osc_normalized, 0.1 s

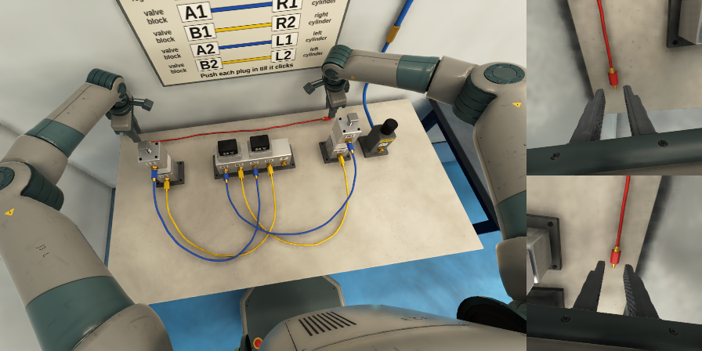R 745 -209 70, 13 -20 -97, 99 1 13, 31. L 741 509 80, 10 20 -98, -100 0 -10, 31. Base. Camera 207 116 797, 39 -4 -92, -14 -99 -1

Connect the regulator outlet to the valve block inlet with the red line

[-0.005, -0.003, -0.003, 0.000, 0.000, 0.000, 0.51, 0.005, 0.000, -0.003, 0.000, 0.000, 0.000, 0.51, 0.000, 0.000, 0.000]
